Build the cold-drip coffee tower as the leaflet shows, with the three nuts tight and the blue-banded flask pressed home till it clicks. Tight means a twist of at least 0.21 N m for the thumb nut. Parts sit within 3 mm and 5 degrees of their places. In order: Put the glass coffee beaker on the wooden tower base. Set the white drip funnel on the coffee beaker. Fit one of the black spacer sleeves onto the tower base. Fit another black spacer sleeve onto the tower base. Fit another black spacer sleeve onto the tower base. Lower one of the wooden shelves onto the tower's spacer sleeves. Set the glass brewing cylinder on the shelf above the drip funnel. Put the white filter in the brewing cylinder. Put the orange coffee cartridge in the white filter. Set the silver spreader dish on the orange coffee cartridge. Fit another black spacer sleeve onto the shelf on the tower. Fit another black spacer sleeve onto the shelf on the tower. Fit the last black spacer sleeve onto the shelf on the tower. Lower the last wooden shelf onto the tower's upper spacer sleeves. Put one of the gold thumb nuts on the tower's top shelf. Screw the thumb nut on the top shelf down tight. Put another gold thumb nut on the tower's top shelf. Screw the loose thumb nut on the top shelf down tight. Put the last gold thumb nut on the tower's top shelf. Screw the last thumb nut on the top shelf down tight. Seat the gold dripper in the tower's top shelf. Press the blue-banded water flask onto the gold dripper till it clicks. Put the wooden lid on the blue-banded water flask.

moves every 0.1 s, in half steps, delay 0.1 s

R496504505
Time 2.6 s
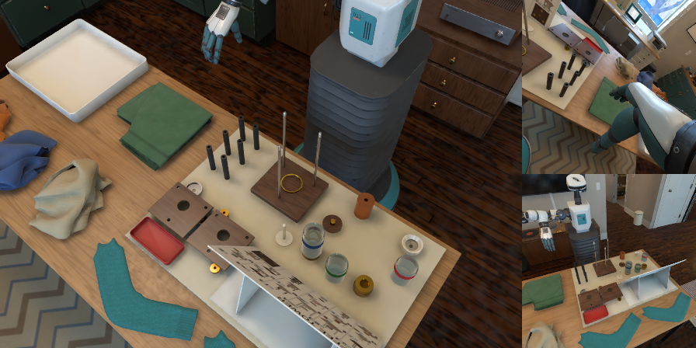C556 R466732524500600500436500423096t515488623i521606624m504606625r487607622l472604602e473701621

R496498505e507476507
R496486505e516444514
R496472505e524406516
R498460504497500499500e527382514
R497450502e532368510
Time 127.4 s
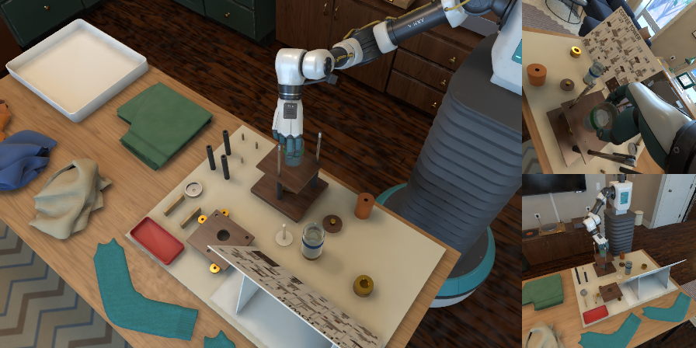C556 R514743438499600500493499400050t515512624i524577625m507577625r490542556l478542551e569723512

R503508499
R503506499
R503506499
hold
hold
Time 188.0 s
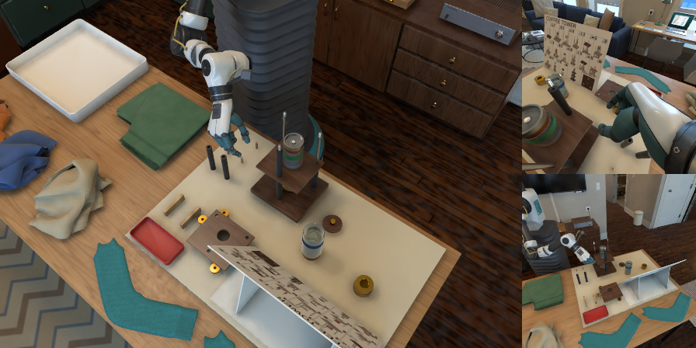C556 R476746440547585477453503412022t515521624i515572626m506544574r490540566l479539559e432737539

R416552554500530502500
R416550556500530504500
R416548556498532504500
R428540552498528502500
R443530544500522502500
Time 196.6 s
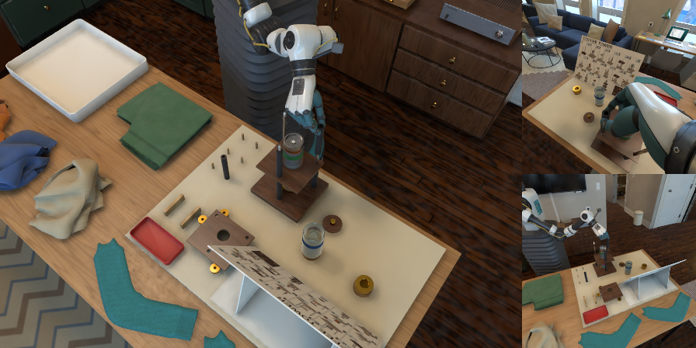C556 R530725436543587474452498412004t516534624i516560625m507545563r490542556l478542551e495728533

R494554500
R494536502t502512496i502487495r500501500
R494518502t501504499i501496499r500501500
Rt500499500i500501500r500499500
Rt500497500i500503500r500499500
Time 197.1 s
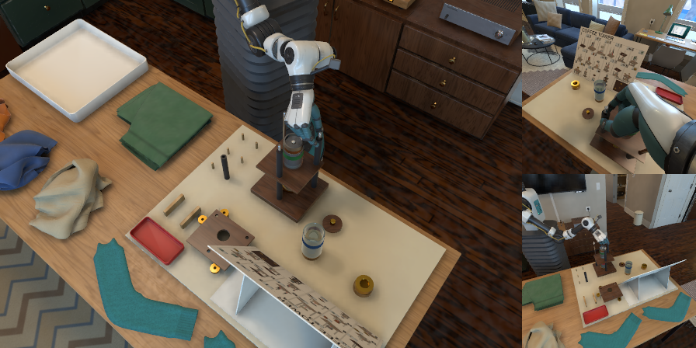C556 R530735436543587474452498412005t516532624i516560625m507545563r490543556l478542551e492733537

Rt499495500i499505500
Rt499492500i499509500m500498503r500499504l500498504
Rt499495500i499507500m500499503l500499503
Ri500504500m500499508r500499507l501498506
hold
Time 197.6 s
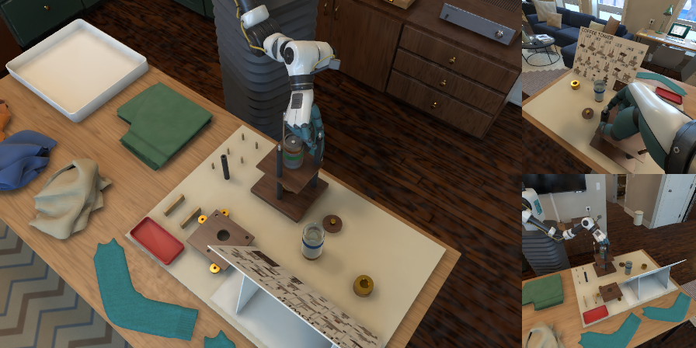C556 R529735436543587474452498412017t515525624i515569625m507544565r490541560l478541554e492733537

Ri500499500m500501505r500500504l500500503
Rm499501503r500500502l500500502
Rr500500502l500500502
Rm500500502
hold
Rr500500501
R496498500m500499501
R496476500
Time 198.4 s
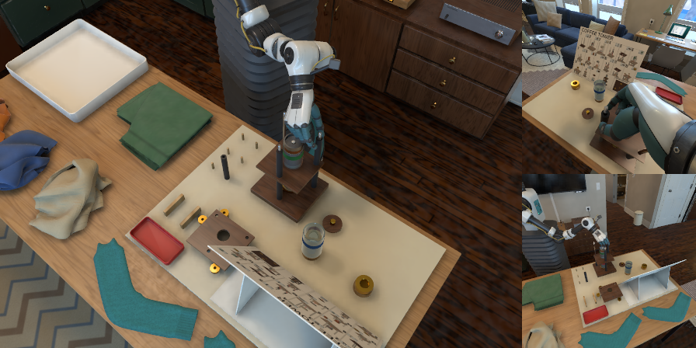C556 R529735436543587474452498412017t515525624i515569625m507544573r490540566l478540559e492733537

R490452502498502498500t500499500i500501500
R470450505496506498500
R446464508496508498500t500498500i500502500
R420482512494510498500t500499500
R402494515492512498500t500498500i500502500
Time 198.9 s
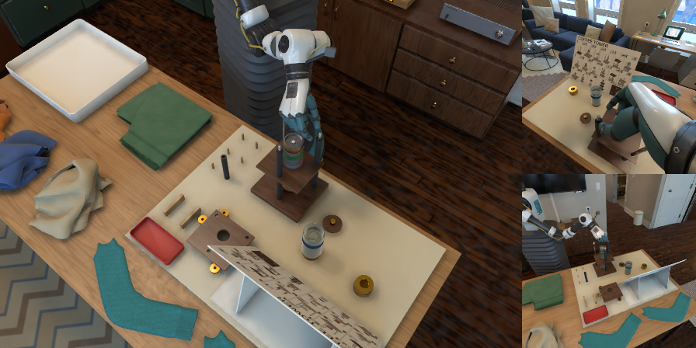C556 R524726437543586471449496414018t515524624i515570626m507543574r490540566l478540559e491732535

R394510513494510500500
R394524511496508500500t500498500i500502500
R396542509496504502500i500501500
R398554507498500504500t500498500i500501500
R406562509500496504500i500501500
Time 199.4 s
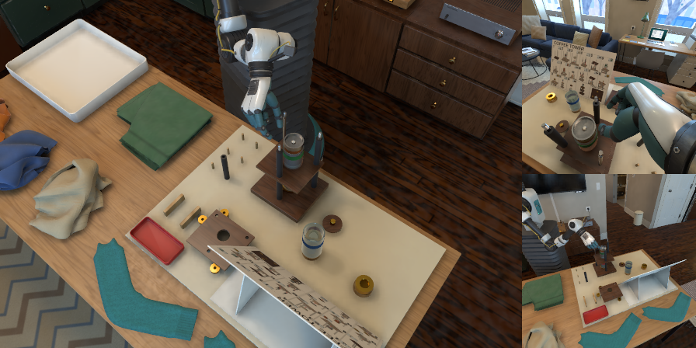C556 R498729440540584463442492419021t515522624i515572626m506543574r490540566l478540559e467741538

R412568513502492502500
R418572516504492502500
R419574518506492502500
R421574520508492500500
R425572522510492496500
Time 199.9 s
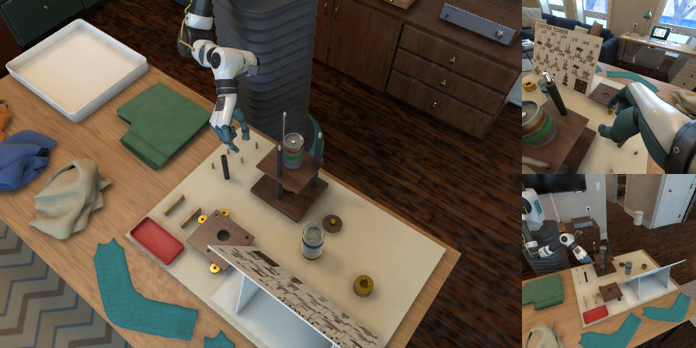C556 R476747443540586468448492415023t515520624i515573626m506543574r490540566l478540559e432742546

R431566522510494496500
R443554522508496496500
R466532515
hold
hold
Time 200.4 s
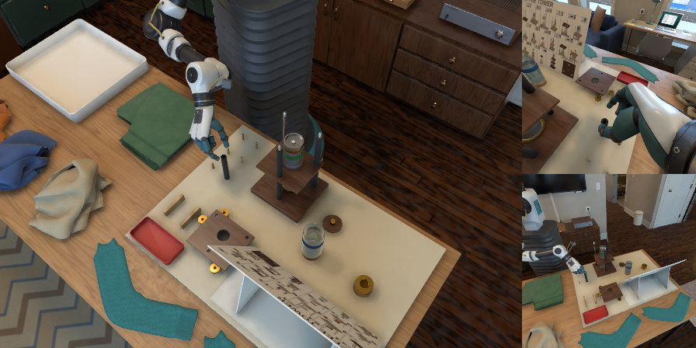C556 R461761449544587476452500412023t515520624i515573626m506543574r490540566l478540559e410732552

hold
R496522502
R498540504
R498548504
R498542500
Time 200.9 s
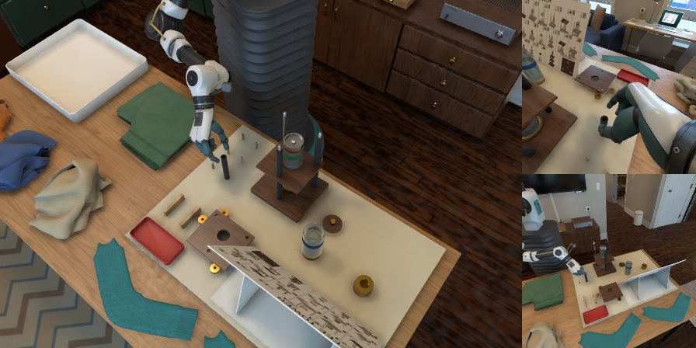C556 R462766449544587476452500412023t515520624i515573626m506543574r490540566l478540559e412734554

R496528500
hold
hold
R496502502t501505500i500495500
hold
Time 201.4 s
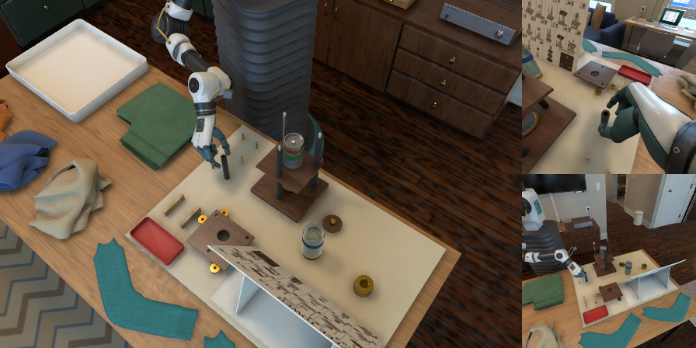C556 R462771449543587476452500412023t515520624i515573626m506543574r490540566l478540559e415737556

Rt500505500i500494500
Rt500504500i500494500
Rt500504500i500494500
Ri500494500
Rt500504500i500494500
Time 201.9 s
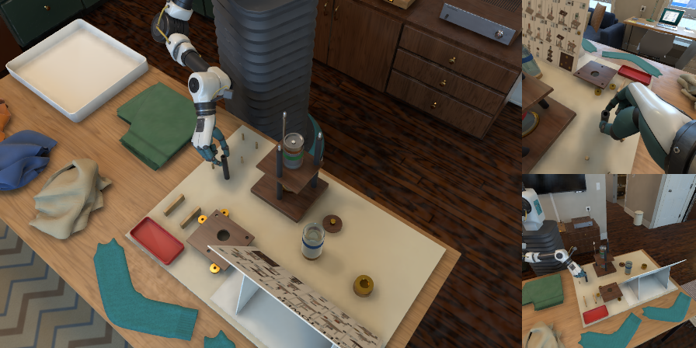C556 R462771449543587476452500412011t515528624i515564626m506543574r490540566l478540559e415737556

Rt500504500i501494500
Rt500504500i501494500
Rt500501500i501497499
Rt500507498i501492497m500500499r500500499
Rt501514495i502486494m500500497r500500497l501500498
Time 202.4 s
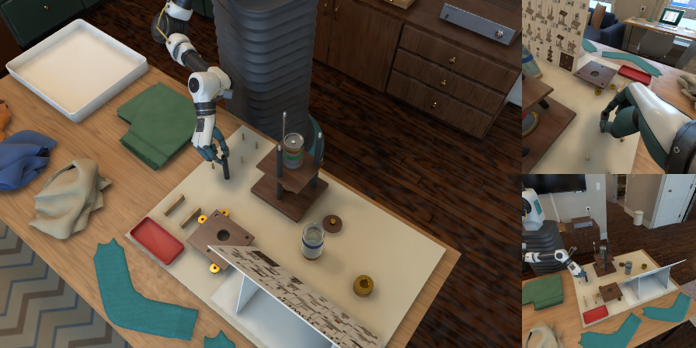C556 R462771449543587476452500412006t515530625i516559626m506543574r490540566l478540559e415737556

Rt501518494i502484493
Rm500500497r500500497l501501497
Ri503484494m500500497r500500497
Rt502517495m500500497l501500498
Rm500500497r500500497l500500498
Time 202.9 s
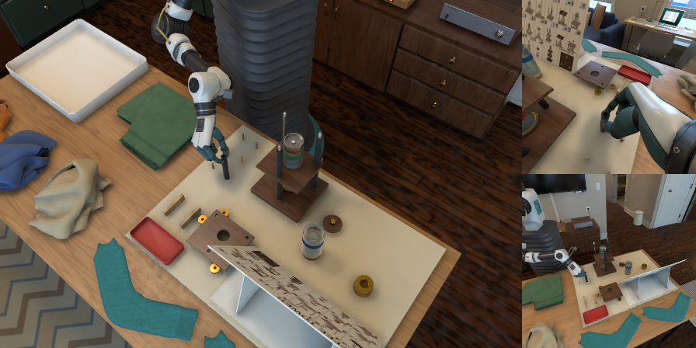C556 R462771449543587476452500412004t515531624i516557625m507544569r490540562l479540556e415737556

hold
Rm500500497r500501497l500500498
R498496500
R498472502m500500497r500501497l500501498
R498444502500498498500
R508424500504492500500
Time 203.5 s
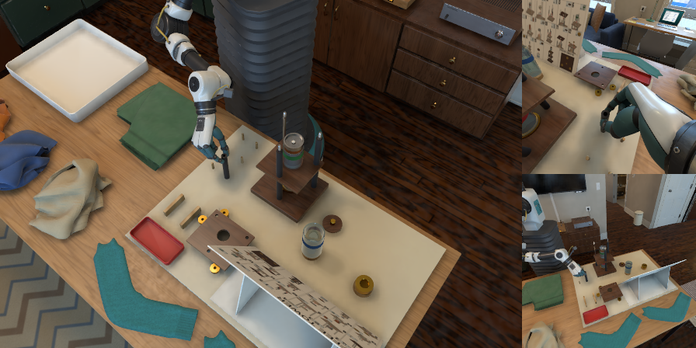C556 R462769449544587476452500412004t515531624i517558625m507544565r490541558l479540553e414736555

R522414499506482500500m500501498r500501499l500501499
R536404501508474500500
R544402503510468502500
R546400503508466502500
R546398503506466502500
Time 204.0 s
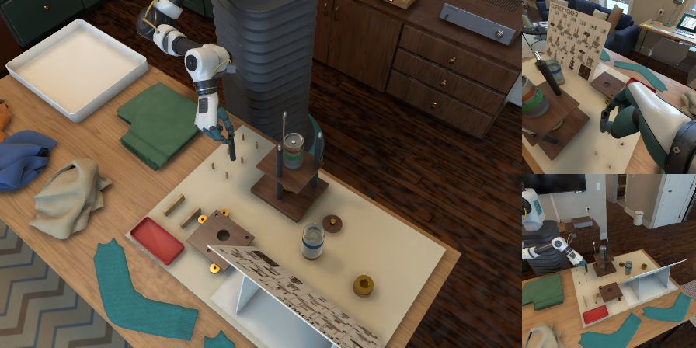C556 R470745449546588488467504406004t515532624i517557625m507545563r490542556l478542551e408725543

R546402505502466502500
R550402507500464500500
R550402507498464498500
R550404505496464496500t503517495r499501499
R558408508496464496500
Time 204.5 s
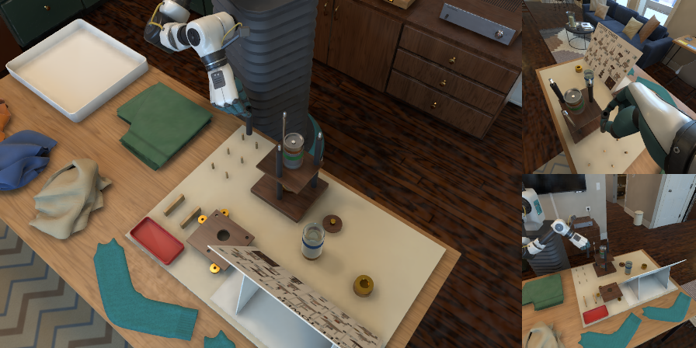C556 R485719451546589505499506400004t515532624i517557625m507545562r490542556l478542551e418720528

R566416508494464496500
R574430508494464494500
R572452508496468492500
R550484505498478494500
R524508503498488496500
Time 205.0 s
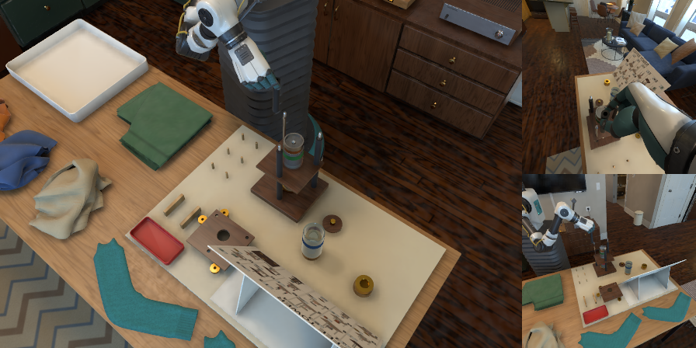C556 R504698453546587516531501405004t516532624i517558625m507545562r489543556l478542551e444717515

R504514502
hold
hold
hold
hold
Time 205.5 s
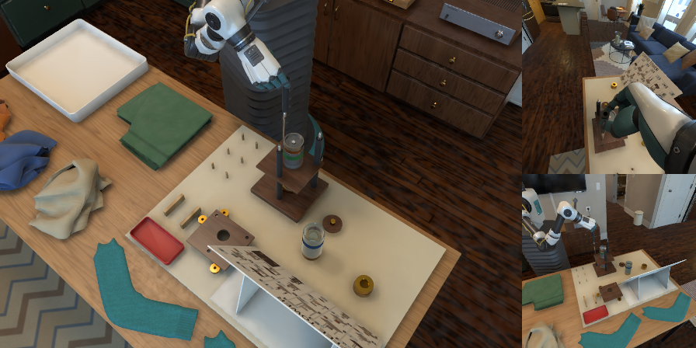C556 R508699453547587518536500407004t516532624i517558625m507545562r489543556l478542551e447718515

hold
R492502500t504517494i502484494
hold
hold
hold
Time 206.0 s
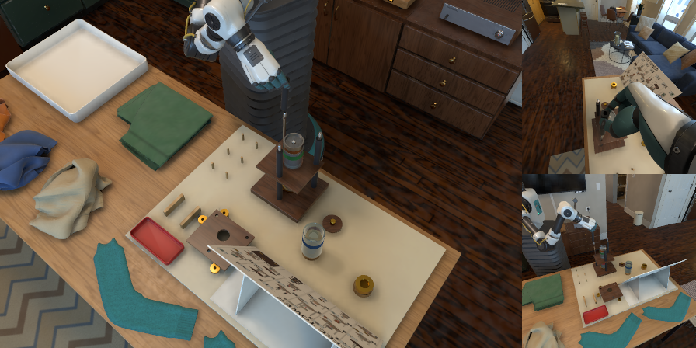C556 R508699453547587518536500407004t518532624i516558625m507545562r489543556l478542551e447718515

R494506502496500498500t500516495
R490510502490500496500
R490512504490500494500
R492514504
R494514502
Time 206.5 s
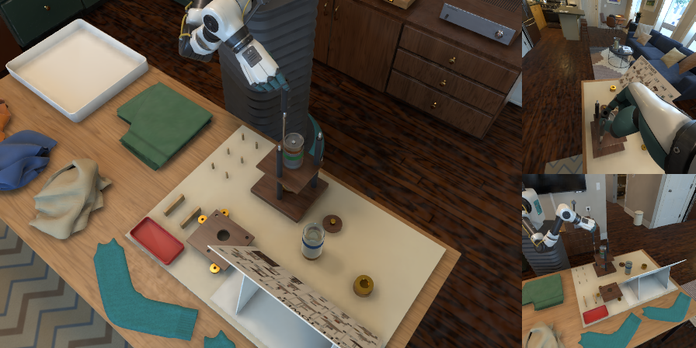C556 R507701453549586513536494407004t518532624i516558626m507545562r489543556l478542551e443720517

R494514500
R494514500
R494516502
R494500502
Rt498516495
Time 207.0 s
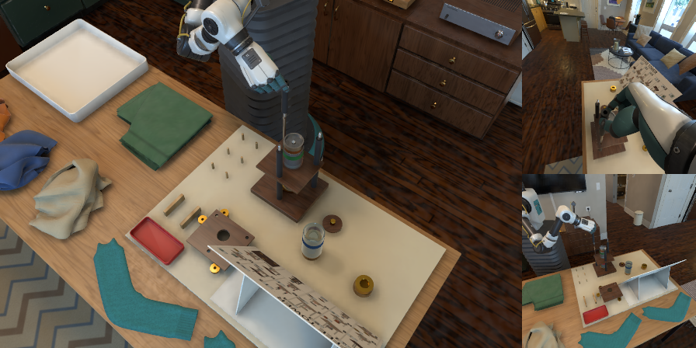C556 R507702454550586513536493407004t519532624i516558626m507545562r489543556l478542551e441721519

R496502500
hold
hold
hold
R494500500
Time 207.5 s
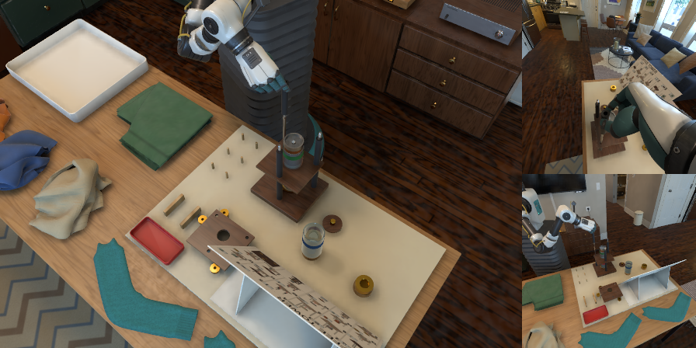C556 R507702453549586514536494407004t516532624i516558626m507545562r489543556l478542551e442721518

R494496500
R494492502
hold
R494498502498500498500
R492504500
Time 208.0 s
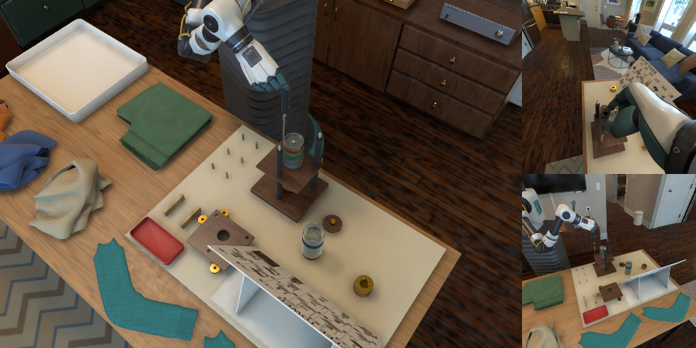C556 R507700453549586513536494407004t515532624i516558626m507545562r489543556l478542551e442720518

R492510500498500500500
R494514502
R496514502
R494514500
R494502502
